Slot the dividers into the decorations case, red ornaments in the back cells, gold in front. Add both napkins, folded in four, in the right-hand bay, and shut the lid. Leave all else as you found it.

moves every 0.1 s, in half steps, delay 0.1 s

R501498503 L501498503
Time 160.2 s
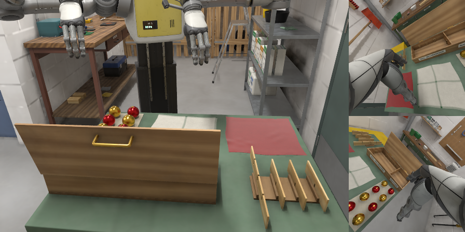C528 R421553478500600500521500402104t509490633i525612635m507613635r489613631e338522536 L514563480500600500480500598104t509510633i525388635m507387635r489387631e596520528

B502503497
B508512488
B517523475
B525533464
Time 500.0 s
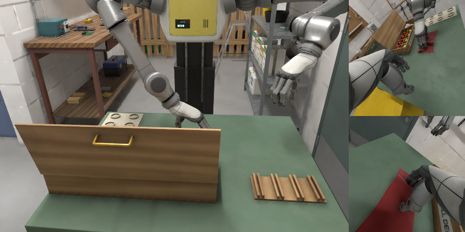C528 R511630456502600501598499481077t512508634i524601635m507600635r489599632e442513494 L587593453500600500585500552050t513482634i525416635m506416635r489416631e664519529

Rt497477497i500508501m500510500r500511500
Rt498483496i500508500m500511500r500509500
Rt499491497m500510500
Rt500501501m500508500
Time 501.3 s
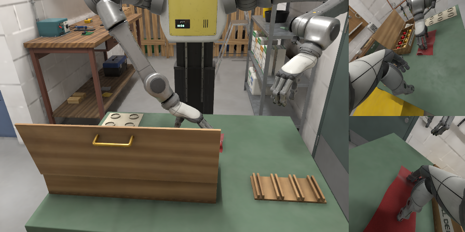C528 R511630456502600501598498481104t509491633i525612635m506613635r489612631e441513494 L587593453500600500586500552050t513482634i525416635m506416635r489416631e664519529

hold
Rm500497501
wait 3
Rm501497500
hold
Rt501504500
hold
hold
R498500504
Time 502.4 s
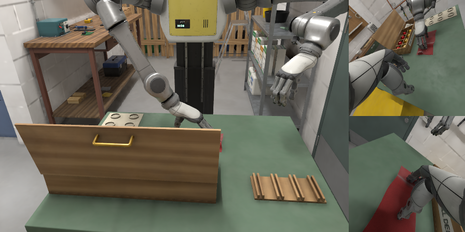C528 R511630456502600501598498481102t509493633i525612635m507611635r489612631e441513494 L587593453500600500586500552050t513482634i525416635m506416635r489416631e664519529

Rm500499501
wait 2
R498494504
R498486504t501506502i500499500m499498500r500498500
R494480504t501507501i500496500m500496499r500495500
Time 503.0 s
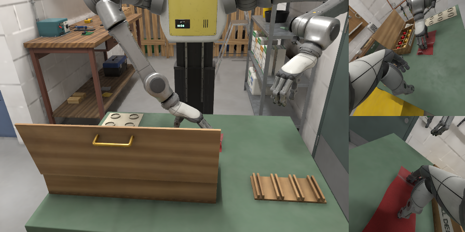C528 R511629456502600501598498481100t510495633i525612635m507610636r489612631e441512494 L587593453500600500586500552050t513482634i525416635m506416635r489416631e664519529

R487480505i500493500m500493499r500495500
R479486507t500502500m500496500r500495500
R473492509i500495500m500494500r500495500
R474498508t500506500i500496501m500497500r500495500
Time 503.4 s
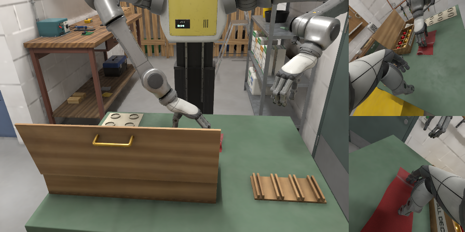C528 R508626456502600501598498481087t511501634i524604635m507604635r489606631e438509495 L587593453500600500586500552050t513482634i525416635m506416635r489416631e664519529

R481500507t501523500i500488502m500493500
R491502505t500499499i500498500m500499500
R496500503t499493499
hold
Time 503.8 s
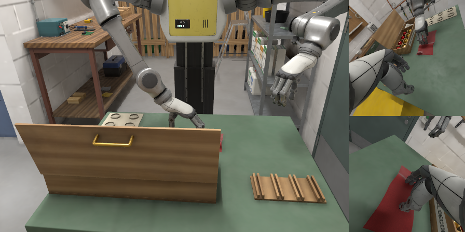C528 R505626457502600501598498481066t513515635i524596637m507599635r489602631e436509496 L587593453500600500586500552050t513482634i525416635m506416635r489416631e664519529

hold
R501500503t500499500i501500500m500499500r500498500
R505502503t500502500i500499500m500498500
R508506502t500503500m500499500r500497500
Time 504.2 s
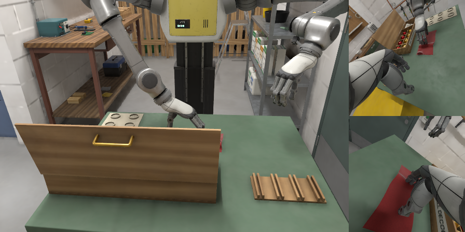C528 R505627457502600501598498481082t511502634i525600636m507600635r489601631e437509496 L587593453500600500586500552050t513482634i525416635m506416635r489416631e664519529

R508508502t501513500i500494500m500497500r500495500
R505510503t500501500i500498500m500499500r500499500
R502510505
hold
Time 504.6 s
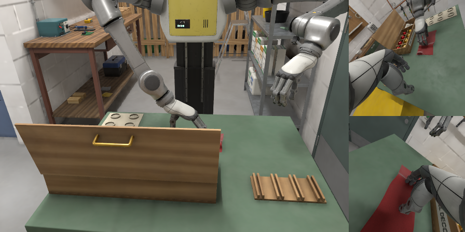C528 R507629457502600501598498481072t512508634i525596636m507598635r489597631e438512495 L587593453500600500586500552050t513482634i525416635m506416635r489416631e664519529

hold
hold
hold
R499502502
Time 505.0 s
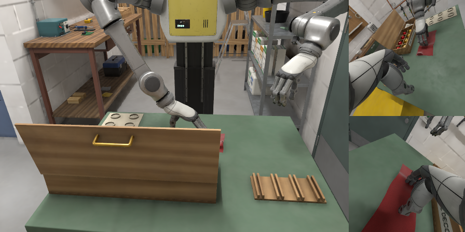C528 R507629457502600501598498481077t511505634i525597636m507598635r489598631e437512495 L587593453500600500586500552050t513482634i525416635m506416635r489416631e664519529

R499506502
hold
R496502503
hold
hold
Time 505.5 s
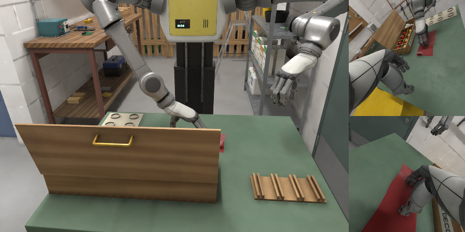C528 R507630457502600501598498481077t511504634i525597636m507598635r489598631e438513495 L587593453500600500586500552050t513482634i525416635m506416635r489416631e664519529

hold
R497504501
Rt501504500i500497500m500496500r500496500
R496502503t501506500i500496500m500495500r500495500
Ri500496500m500495500r500495500
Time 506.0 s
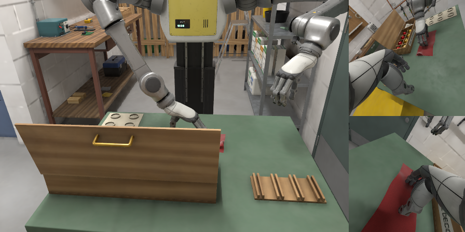C528 R507630457502600501598499481074t511506634i525595636m507596635r489595631e438512495 L587593453500600500586500552050t513482634i525416635m506416635r489416631e664519529

Rt501506500i500496500m500495500r500495500
Rt501506501i500496500m500495501r500495500
Ri500496500m500495501r500495500
Rt501506500i500496500m500495500r500495500
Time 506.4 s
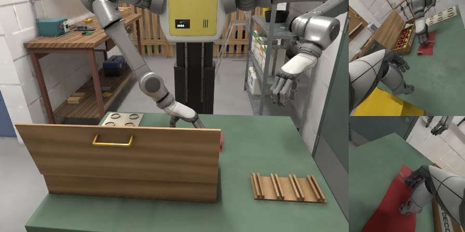C528 R507630457502600501598498481066t512509634i525590636m507591636r489589631e438512495 L587593453500600500586500552050t513482634i525416635m506416635r489416631e664519529

Rt501504500i500496500m500495500r500495500
R498502504t501504500i500495500m500495500r500495500
Rt501505500i500495500m500495500r500495500
Ri500495500m500495500r500495500
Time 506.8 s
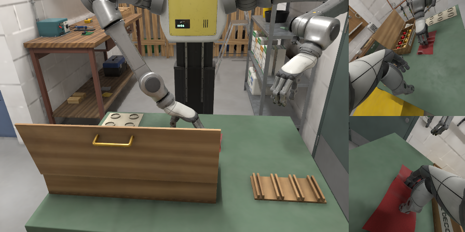C528 R507630457502600501598498481059t512511634i525586636m507586636r489584631e438512495 L587593453500600500586500552050t513482634i525416635m506416635r489416631e664519529

Rt501505500i500495500m500495500r500495500
Rt501505500i500495500m500495500r500495500
Rt501505500i500494500m500495500r500495500
Rt501506500i500494500m500495500r500495500
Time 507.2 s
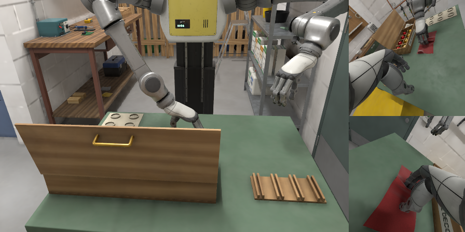C528 R507630457502600501598498481048t513514634i525579636m507579635r489577631e438512495 L587593453500600500586500552050t513482634i525416635m506416635r489416631e664519529

Ri500494500m500495500r500495500
Rt501506500i500494500m500495500r500495500
Rt501506500i500494500m500495500r500495500
Rt501506500i500494500m500495500r500495500
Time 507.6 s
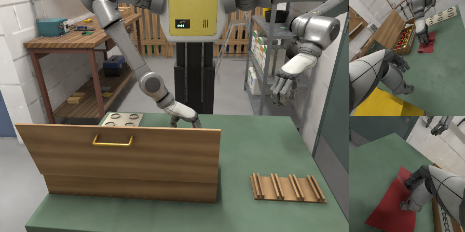C528 R507630457502600501598498481038t513518634i525572636m507573635r489571631e438512495 L587593453500600500586500552050t513482634i525416635m506416635r489416631e664519529

Rt501506500i500493500m500495500r500495500
Rt501506500i500493500m500495500r500495500
Rt501506500i500493499m500495500r500495500
Rt501506500i500493499m500495500r500495500
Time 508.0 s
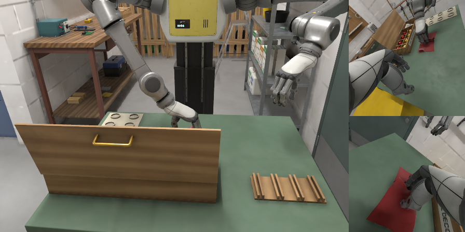C528 R507630457502600501598498481026t514523634i525564636m506567635r489565631e438512495 L587593453500600500586500552050t513482634i525416635m506416635r489416631e664519529

Rt501506500i500493500m500495500r499495500
Rt501507500i500495500m500495500r499495500
Rt501507500i500494500m500495500r500495500
Rt501508500i500493499m500494500r500495500
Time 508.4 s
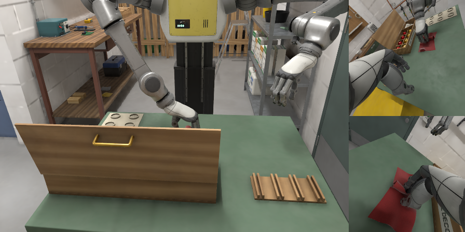C528 R507630457502600501598498481016t515527635i525558636m507561636r488559632e438512495 L587593453500600500586500552050t513482634i525416635m506416635r489416631e664519529

Rt501508500m500494500r500495500
Rt501508500i500495499m500494500r500495500
Rt501509500m500494500r500495500
Rt501510498i499496499m500497499
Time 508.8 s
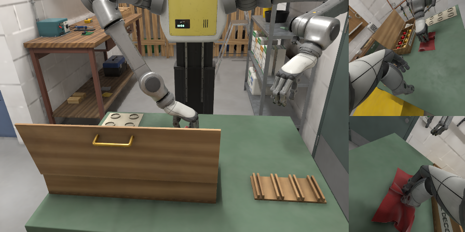C528 R507629457502600501598498481006t515532635i526553635m507555636r489553632e438512495 L587593453500600500586500552050t513482634i525416635m506416635r489416631e664519529

Rt503527491i496487495m499493496
Rt505541481i493479489m499487492
Rt506546476i492477487m499485491
Rt506545477m500485492
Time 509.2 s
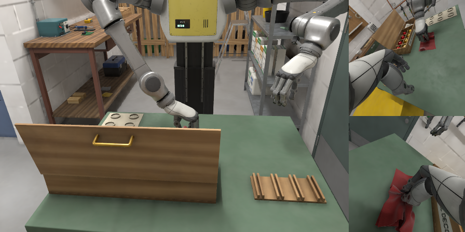C528 R508629457502600501598498481000t516536634i526552635m502553635r488551632e438512495 L587593453500600500586500552050t513482634i525416635m506416635r489416631e664519529

Rt506544477m503486493
Rt506543477
Rt506543477
Rt506543478
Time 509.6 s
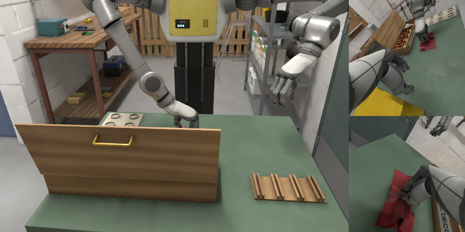C528 R507629457502600501598498481000t516537634i526552635m505554636r488552632e438512495 L587593453500600500586500552050t513482634i525416635m506416635r489416631e664519529

Rt506543478
Rt506543478
Rt506543477i492476487
Rt506543477
Rt506543478
Rt506543477m500485492
Rt506543477
Rt506544477
Rt506544477
Rt506544477
Rt506544477
Rt506544477
Rt506544477
Rt506544477
Rt506544477
Rt506544477
Rt506544477
Rt506544477
Rt506544477
Rt506544477
R496504505t506544477
R496498505t506544477
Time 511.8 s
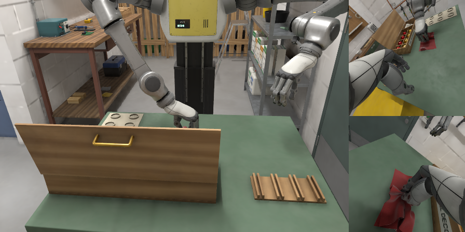C528 R507629457502600501598498481000t516537634i525552635m507554636r488552632e438512495 L587593453500600500586500552050t513482634i525416635m506416635r489416631e664519529

R494490504t506544477
R496480505t506544477
R498474504t506544477
R500472504502500501500t506544477
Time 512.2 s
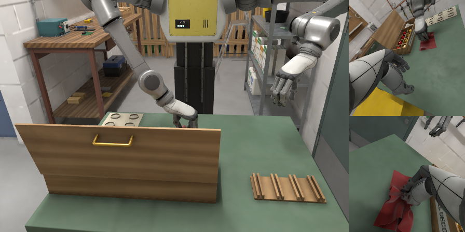C528 R507626457502600501598498481000t516537634i525552635m507554636r488552632e437509496 L587593452500600500586500552050t513482634i525416635m506416635r489416631e664519529

R498472504t506544477
R498472504t506544477
R496478503t506544477
R498482504t506544477
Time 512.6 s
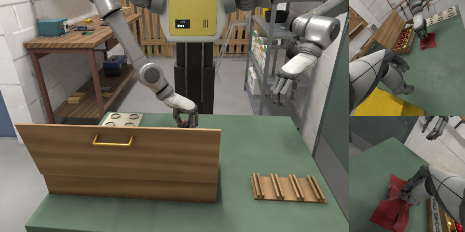C528 R507621457502600502598499481000t516537634i525552635m507554636r488552632e439503496 L587593453500600500586500552050t513482634i525416635m506416635r489416631e664519529

R498490504t506544477
Rt506544477
Rt506544477
Rt506544477m498484491
Rt506544477
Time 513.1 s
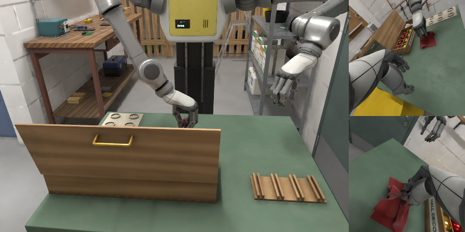C528 R507619457502600502598499481000t516537634i525552635m507554636r488552632e439502496 L587593453500600500586500552050t513482634i525416635m506416635r489416631e664519529

R498496504t506544477
R498490504t506544477
R498482504t506544477
R498474504t506544477
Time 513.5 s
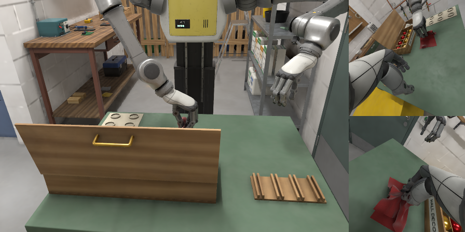C528 R507618457502600502598499481000t516537634i525552635m508554636r488552632e439500496 L587593453500600500586500552050t513482634i525416635m506416635r489416631e664519529

R498470504t506544477
R498470504t506544477
R498468504t506544477
R498468504499498497500t506544477
